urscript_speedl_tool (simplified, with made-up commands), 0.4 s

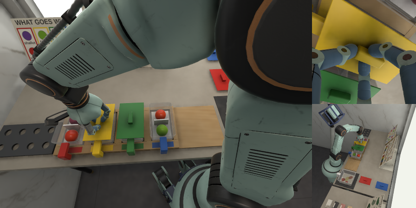R -203 445 212, -1 100 6, -6 -6 100, 15, tips 0 -18 144, 13 8 146, -12 7 146. Base. Head -29 57. Camera 528, 0 84 54, 100 0 0

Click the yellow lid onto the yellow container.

speedl(in_tool([0.000, 0.000, -0.030, 0.00, 0.00, 0.00]), a=5)
rq_move(219)
set_thumb([0.000, -0.001, 0.004])
set_index([0.000, 0.000, 0.000])
set_middle([0.000, 0.003, 0.002])
set_base([0.000, 0.000, 0.000])
set_head([0.00, 0.00])
